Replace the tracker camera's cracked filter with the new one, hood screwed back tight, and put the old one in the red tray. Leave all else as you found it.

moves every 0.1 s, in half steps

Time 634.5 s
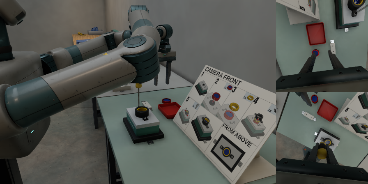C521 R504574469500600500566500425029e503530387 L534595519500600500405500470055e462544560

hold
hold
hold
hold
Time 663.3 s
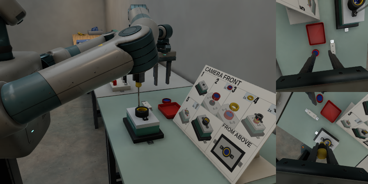C521 R504573469500600500571500429029e501523386 L534595519500600500405500470055e462544560

hold
hold
hold
R498500498e496490500
R498498498500502498500e492480497
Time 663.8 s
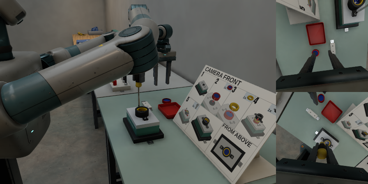C521 R504573469500600500573500432029e501523386 L534595519500600500405500470055e462544560

R498488498500512498500e486464497
R500478498500528498500e484462499
R500468496500560500500e482458498
R501464494502592498500
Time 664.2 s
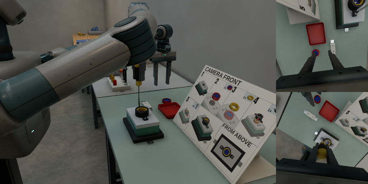C521 R504571469500600500563500422029e499517385 L534595519500600500405500470055e462544560

R499462490502620500500
R501462488500638500500
R501464484500646500500
R502468482500650500500e473448489
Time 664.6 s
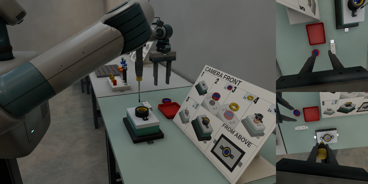C521 R505565468500600500494500400029e495509384 L534595519500600500405500470055e462544560

R502470478502652500500e471446483
R504472474502650500500e470444481
R507476472502644500500
R507480472500636500500e481466484
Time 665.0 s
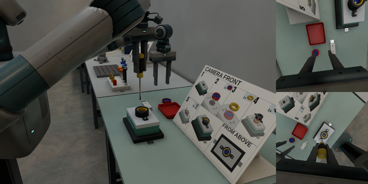C521 R505561464500600500421500439029e490499380 L534595519500600500405500470055e462544560

R507484470500634500500
R507486470500640500500
R507486467500646500500
R507488465500650500500
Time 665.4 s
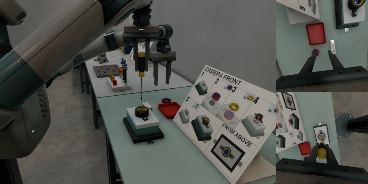C521 R507559460500600500401500515029e486493376 L534595519500600500405500470055e462544560

R507490465500652500500e459450488
R507494465500652500500
R509496465500652500500
R509500465500652500500
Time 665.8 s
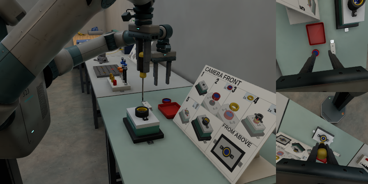C521 R508558454500600500448500585029e479484374 L534595519500600500405500470055e462544560

R509504465500652500500e451456506
R507510467498650500500
R507514470498644500500
R504518474498634500500
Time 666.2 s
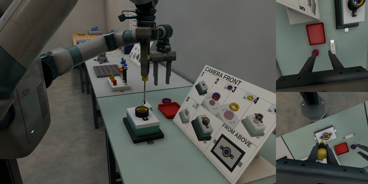C521 R510559449499600500531500595029e471477374 L534595519500600500405500470055e462544560

R504524482500610498500e481488514
R501526488500578498500e504502504
R499526492500544500500e518512498
R499520494500520500500e518514500
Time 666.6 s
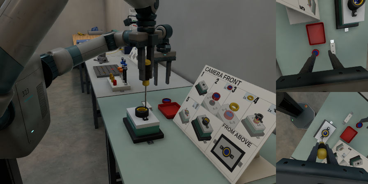C521 R511564447500600500574500567029e468475375 L534595519500600500405500470055e462544560

hold
R496504500
hold
hold
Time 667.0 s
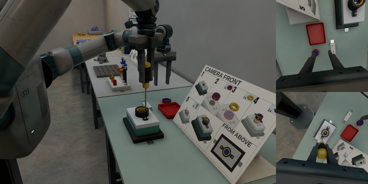C521 R511566447500600500576500565029e469476375 L534595519500600500405500470055e462544560

hold
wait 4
R498508496
R498518496
R498530496
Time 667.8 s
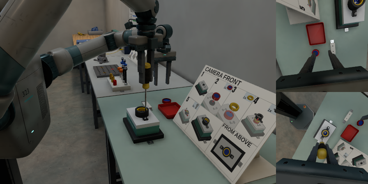C521 R511566447500600500576500565029e470476375 L534595519500600500405500470055e462544560

R498534496
R498530498
R496522498
R498518498
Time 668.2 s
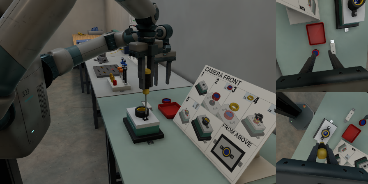C521 R511572447500600500576500565029e471478376 L534595519500600500405500470055e462544560

R496516498500494500500
R498512498500452500500
R498506498500406500500
R498506498500368500500
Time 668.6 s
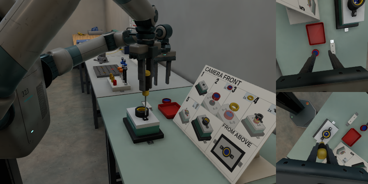C521 R511574447501600500567500574029e474480374 L534595519500600500405500470055e462544560

R500506498502354502500
R498506498502348502500e567560466
R498506498500348502500
R496506498500348502500
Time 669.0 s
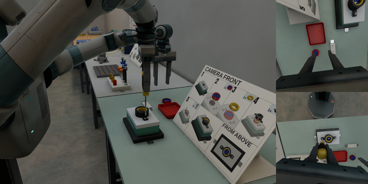C521 R511574447501600500481500598029e484488368 L534595519500600500405500470055e462544560

R496504496500348502500
R496504496500346502500e552564481
R497504494500346502500
R496504496500348502500
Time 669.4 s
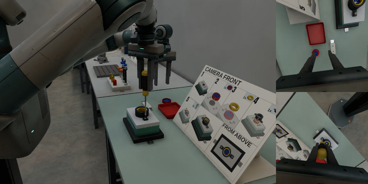C521 R511574447501600501412501548029e492497364 L534595519500600500405500470055e462544560

R498504496498348502500e541562496
R498504496498348502500
R498504496498348500500
R498504496498348500500e532556501
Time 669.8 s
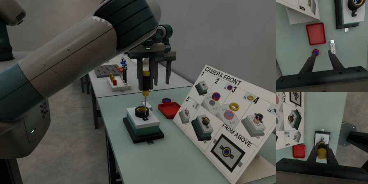C521 R511574447500600500407500464029e498506362 L534595519500600500405500470055e462544560

R498504496500348500500
R500504496500348500500
R500504496500346500500e524552504
R500504496500346500500
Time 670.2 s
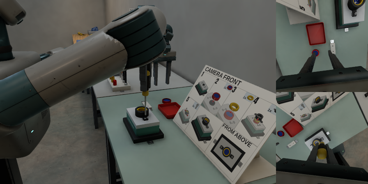C521 R511574447500600501457501410029e502514362 L534595519500600500405500470055e462544560

R498504496500348500500
R498504496500348498500
R498504496500356498500
R498504498500396498500
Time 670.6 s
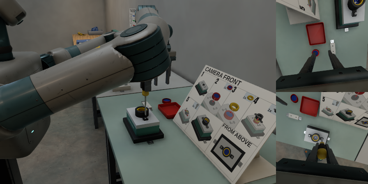C521 R511574447500600501551501414029e505521363 L534595519500600500405500470055e462544560

R500504498498442500500
hold
hold
hold
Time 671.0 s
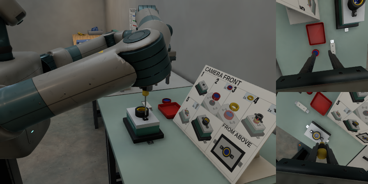C521 R511574447499600500571501429029e506524364 L534595519500600500405500470055e462544560

R498504496
R498500496e498496500
R496492498
R496488498500526498500
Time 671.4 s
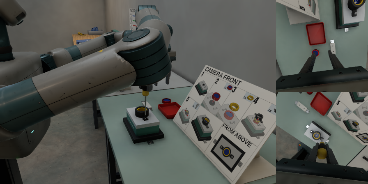C521 R511574447499600500571501429029e505523363 L534595519500600500405500470055e462544560

R496486498500572500500
R498488498500616500500
R498494498500640500500e486462499
R500496498500648500500
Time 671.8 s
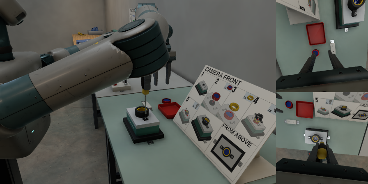C521 R511572447500600500515500401029e504518363 L534595519500600500405500470055e462544560

R498498498500650500500
R498498498500652500500e480458500
R500496498500652500500
R500496498502652500500
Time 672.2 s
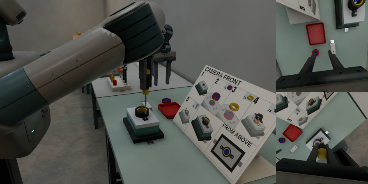C521 R511572447500600500434500425029e500511363 L534595519500600500405500470055e462544561

R498496498502652500500e474454502
R498498496500652500500
R498496496500652500500
R498496496500652500500
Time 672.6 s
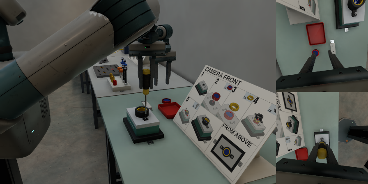C521 R511572447499600500400499502029e495503363 L534595519500600500405500470055e462544560

R498496496500652498500e463448513
R496498496500652500500
R496498496500652500500
R496498498500650500500e456448524
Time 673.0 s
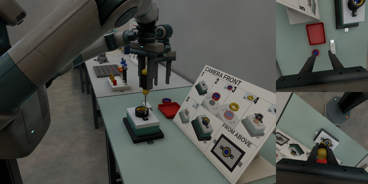C521 R511572447499600500437499578029e489494365 L534595519500600500405500470055e462544560

R498496498500650500500
R496496498500650500500
R496496498500652500500
R496498496498652500500
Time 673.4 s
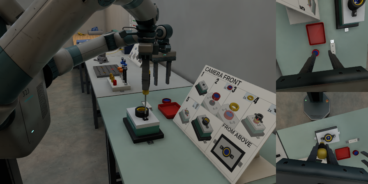C521 R511572447499600501519499598029e481485369 L534595519500600500405500470055e462544560

R496498498498652500500e439454551
R498498498498626500500
R498500498500578498500
R498506498
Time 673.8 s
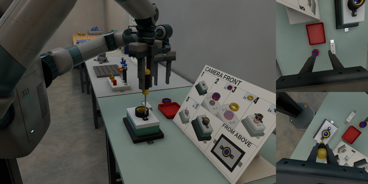C521 R510573447500600500575500566029e472478375 L534595519500600500405500470055e462544560

R498512496500510500500
R498512496500476500500
R498508498500428500500
R498506498500384500500
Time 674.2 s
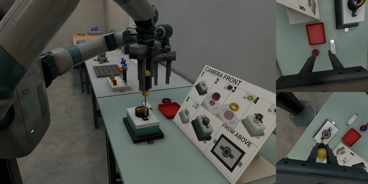C521 R510574447501600500561500579029e473479374 L534595519500600500405500470055e462544560

R500506498500358500500
R500506496500350502500
R500504496500348502500e563562468
R498504498500346502500
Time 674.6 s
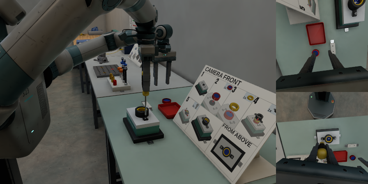C521 R511574447501600500492500600029e483487368 L534595519500600500405500470055e462544560

R498504498500346502500
R498504498500346502500e554562481
R498504496502348502500
R498504496500346502500
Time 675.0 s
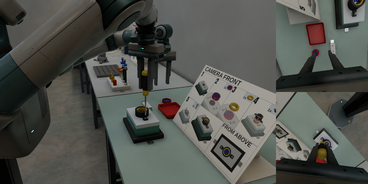C521 R511574447501600500413500549029e491495365 L534595519500600500405500470055e462544560

R496504496500346502500
R498504496500346502500e539562494
R498504496500346502500
R498504496500346500500
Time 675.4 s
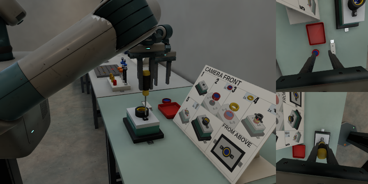C521 R511574447500600500407500464029e497504363 L534595519500600500405500470055e462544560

R498504496500346500500
R498504496500348500500e530556503
R498504496500348500500
R498504496500346500500
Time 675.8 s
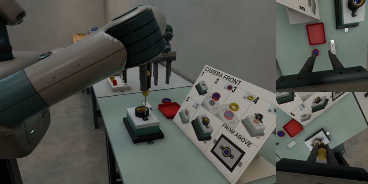C521 R511574447500600501467501406029e501513362 L534595519500600500405500470055e462544560

R498504496500346500500e521550508
R498504496498346500500
R498504496498346500500
R498504496498372500500
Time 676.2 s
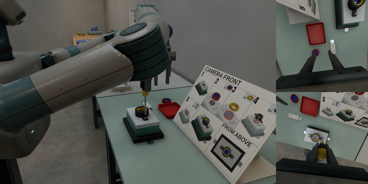C521 R511574447500600501551500414029e504520363 L534595519500600500405500470055e462544560

R500504496500420500500
R500506496500464500500
hold
R498506498498496500500
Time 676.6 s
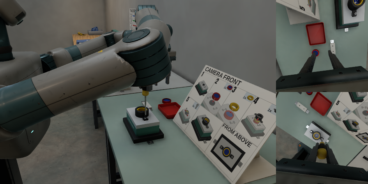C521 R511574447500600501570501429029e506523363 L534595519500600500405500470055e462544560

hold
hold
R498496498
R498490498500506500500
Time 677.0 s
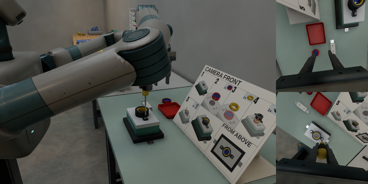C521 R511574447500600500571500429029e505523364 L534595519500600500405500470055e462544560

R498486498500548500500e492478501
R498486498500594500500e488466501
R498490498500632500500e484458499
R498496498500646500500
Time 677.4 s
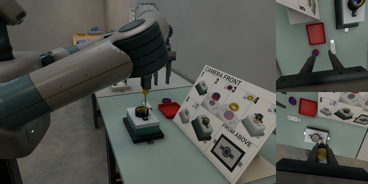C521 R511572447500600500526500403029e504518363 L534595519500600500405500470055e462544560

R500498498500650500500
R500498496500652500500
R498496496500652500500e480458498
R498496496500652500500
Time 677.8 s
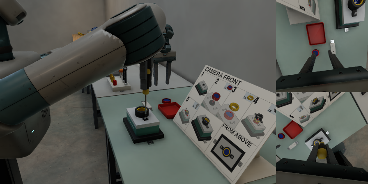C521 R511572447500600500443500418029e501512363 L534595519500600500405500470055e462544560

R498496496500652500500
R498498496500652500500e472452503
R498498498500652498500
R498498498500650498500
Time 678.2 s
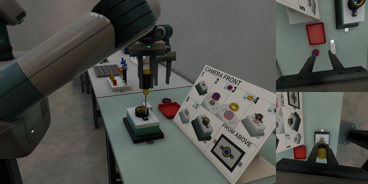C521 R511572447500600500400500492029e496503363 L534595519500600500405500470055e462544561

R496496498500650498500
R496496496502650500500e463450513
R496496496500652500500
R496498496500652500500
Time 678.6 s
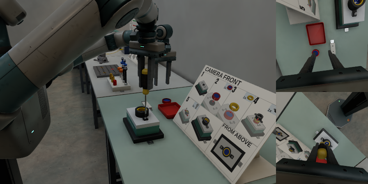C521 R511572447500600500422500562029e489494365 L534595519500600500405500470055e462544560

R496498498500652500500
R496498498500652498500
R498498498500652498500e447448535
R498496498500652500500
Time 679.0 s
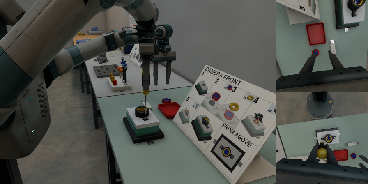C521 R511572447500600500509500600029e481486368 L534595519500600500405500470055e462544560

R496496498500652500500
R496496498500642500500
R498500498500602500500
R498504498500556500500
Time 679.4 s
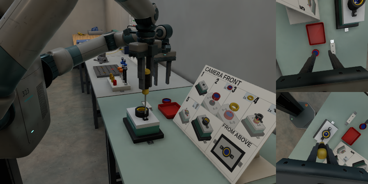C521 R510572447500600501573500568029e472478374 L534595519500600500405500470055e462544560

R498510498
R498514498500496500500
R498510498500452500500
R498506498500404500500
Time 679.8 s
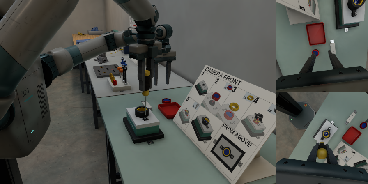C521 R511574447500600500572500569029e472478375 L534595519500600500405500470055e462544560

R498506496500368500500e557546469
R500506496500352500500
R500506496500348502500
R498506498500346500500
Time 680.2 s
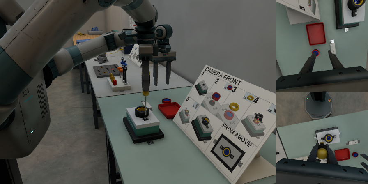C521 R511574447501600500503500600029e481485369 L534595519500600500405500470055e462544560

R498506498500346502500
R498506498500346502500e556562477
R498506496500348502500
R498506496500348502500
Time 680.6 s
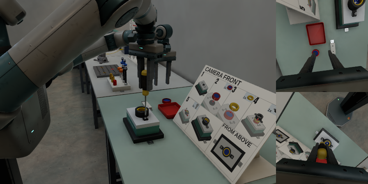C521 R511574447501600500419501558029e489494365 L534595519500600500405500470055e462544560

R498506496500346502500
R498506496500346502500e543564490
R500504496500346502500
R498504496500346502500
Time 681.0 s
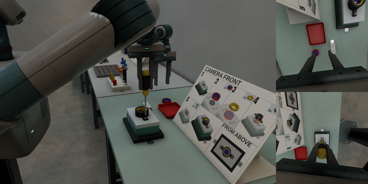C521 R511573447501600500401501485029e496503363 L534595519500600500405500470055e462544560

R498506496500346502500e534560499
R498506496500346502500
R498506496500346500500
R498504496500346500500
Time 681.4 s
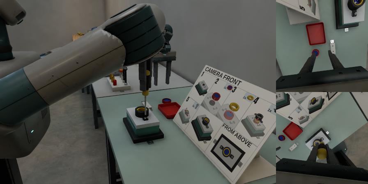C521 R511573447501600501458501409029e501512362 L534595519500600500405500470055e462544560

R498504496498348500500e522552506
R500504496498348500500
R500504496498348500500
R498504496498354500500e517544510
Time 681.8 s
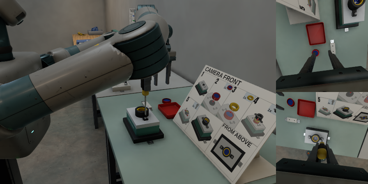C521 R511573447500600500541500409029e504519363 L534595519500600500405500470055e462544560

R498504496500394500500
hold
R498506496500478500500
hold
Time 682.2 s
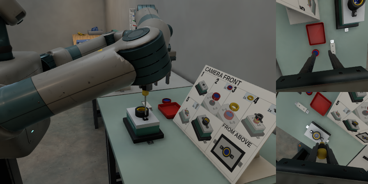C521 R511573447500600501570501429029e505522363 L534595519500600500405500470055e462544560

hold
hold
R500496498
R500490498498508500500
R500486498498548500500
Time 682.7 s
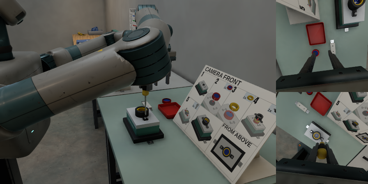C521 R511573447500600501570501429029e505523363 L534595519500600500405500470055e462544560

R498486498498594500500e488468503
R496490498500630500500e484460499
R498496498500646500500e482460496
R498498498502650500500
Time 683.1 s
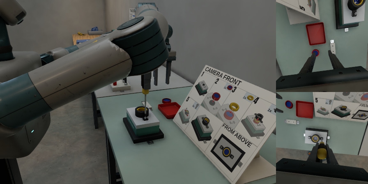C521 R511572447500600500515500401029e503516363 L534595519500600500405500470055e462544561

R500498498500652500500
R498496496500652500500
R498496496500652500500e478456500
R498496496500652498500
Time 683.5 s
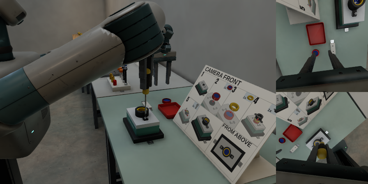C521 R511572447499600500434499425029e500510363 L534595519500600500405500470055e462544560

R498498496500652498500
R496498498500650498500e469452505
R496498498502650500500
R498496498502652500500e463448511
